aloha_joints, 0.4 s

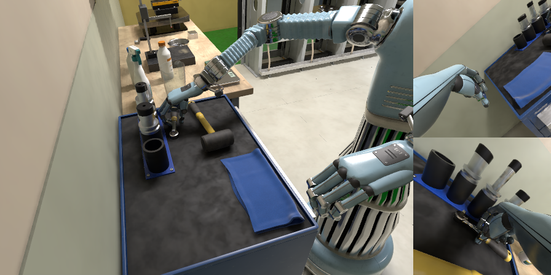R joints -27 80 15 86 40 -39 61, 375 -721 23, 5 -5 -100, 65 -76 7, 24, tips 16 70 129, 26 110 127, 7 110 127, -9 63 72, -20 61 63. L joints 102 32 -94 76 90 -24 21, 620 -161 155, 6 -7 -100, -61 78 -9, 24, tips 16 -69 126, 25 -109 127, 6 -109 127, -11 -110 123, -27 -113 106. Torso joints 463. Camera 994 -199 579, -66 -41 -63, -48 87 -7
[1.773, 0.565, -1.633, 1.327, 1.572, -0.418, 0.361, 0.22, 0.016, -0.069, 0.126, 0.025, -0.109, 0.127, 0.006, -0.109, 0.127, -0.011, -0.110, 0.123, -0.027, -0.113, 0.106, -0.469, 1.403, 0.267, 1.497, 0.697, -0.684, 1.057, 0.22, 0.016, 0.070, 0.129, 0.026, 0.110, 0.127, 0.007, 0.110, 0.127, -0.009, 0.063, 0.072, -0.020, 0.061, 0.063, 0.463]

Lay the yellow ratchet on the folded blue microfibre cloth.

[1.773, 0.566, -1.633, 1.328, 1.572, -0.418, 0.361, 0.22, 0.016, -0.068, 0.126, 0.025, -0.109, 0.127, 0.006, -0.109, 0.127, -0.011, -0.109, 0.123, -0.027, -0.113, 0.106, -0.477, 1.418, 0.262, 1.496, 0.741, -0.693, 1.040, 0.36, 0.016, 0.063, 0.127, 0.026, 0.118, 0.128, 0.007, 0.118, 0.127, -0.010, 0.063, 0.072, -0.020, 0.061, 0.063, 0.462]
